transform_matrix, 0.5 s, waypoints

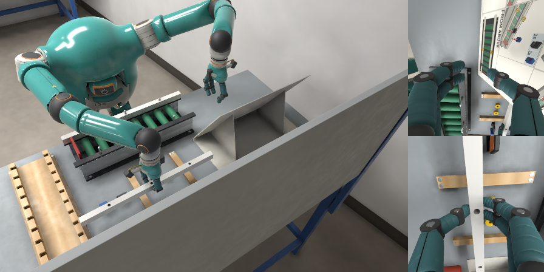R 650 -51 75, -5 -1 -100, -100 -2 5, 13, tips 0 -15 144, 12 15 146, -12 16 146. L 486 307 184, -1 0 -100, 100 0 -1, 35, tips 0 27 145, 12 -25 147, -12 -26 147. Base. Camera 1206 -263 984, -53 39 -75, 55 84 5
right matrix: 0.016 -0.999 -0.048 0.650 -1.000 -0.016 -0.005 -0.051 0.004 0.048 -0.999 0.075; gripper: 0.013; thumb: 0.000 -0.015 0.144; index: 0.012 0.015 0.146; middle: -0.012 0.016 0.146
left matrix: 0.003 1.000 -0.007 0.486 1.000 -0.003 0.002 0.307 0.002 -0.007 -1.000 0.184; gripper: 0.035; thumb: 0.000 0.027 0.145; index: 0.012 -0.025 0.147; middle: -0.012 -0.026 0.147
base: 0.000 0.000 0.000

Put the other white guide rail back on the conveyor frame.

right matrix: 0.017 -0.999 -0.049 0.597 -1.000 -0.016 -0.005 -0.073 0.004 0.050 -0.999 0.123; gripper: 0.000; thumb: 0.000 0.014 0.127; index: 0.012 -0.009 0.134; middle: -0.012 -0.007 0.135
left middle: -0.012 -0.026 0.146
